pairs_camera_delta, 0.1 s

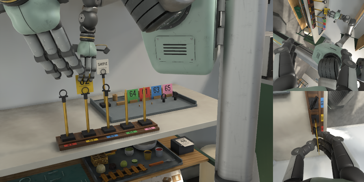R -211 -56 1164, -8 99 14, 41 16 -90, 0, tips 0 -10 145, 23 4 146, 0 4 147, -23 4 147. L -132 -107 521, 19 22 96, -11 -96 24, 126, tips 0 76 145, 23 -74 147, 0 -74 147, -23 -74 147. Base. Camera 527, -3 -96 -27

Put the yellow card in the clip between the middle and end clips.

R: position x=+0 y=+3 z=+1 thumb thumb_x=+0 thumb_y=+11 thumb_z=-5 index index_x=+0 index_y=-5 index_z=-2 middle middle_x=+0 middle_y=-7 middle_z=-3 ring ring_x=+0 ring_y=-6 ring_z=-2 | L: position x=+0 y=+0 z=+0 index index_x=+0 index_y=+0 index_z=+0 middle middle_x=+0 middle_y=+0 middle_z=+0 ring ring_x=+0 ring_y=+0 ring_z=+0 | base forward=+0 left=+0 turn_left=+0.0
